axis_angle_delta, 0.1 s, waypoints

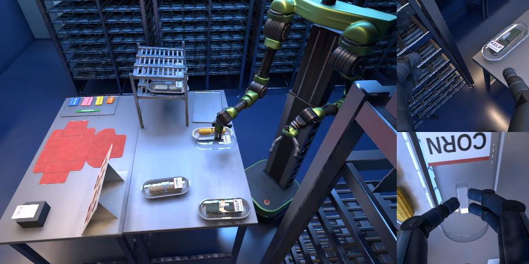R 491 -189 123, 14 -2 -99, 47 88 4, 9, tips 0 -13 144, 12 14 146, -12 14 145. L 381 248 324, 73 46 -51, 32 -88 -34, 116, tips 0 68 146, 12 -66 147, -12 -66 147. Base. Camera 1218 717 1289, -39 -61 -69, -84 54 0

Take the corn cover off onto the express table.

right position: 0.6 1.2 0.0; rotation: 0.95 -0.30 0.02 1.1; gripper: 0.0; thumb: 0.0 2.7 -1.6; index: 0.0 -2.3 -1.1; middle: 0.0 -2.3 -1.1
left position: -0.1 -0.1 0.1; rotation: -0.66 -0.19 0.73 0.2; gripper: 11.6; thumb: 0.0 -0.1 0.0; index: 0.0 0.0 0.0; middle: 0.0 0.0 0.0
base: 0.0 0.0 0.0
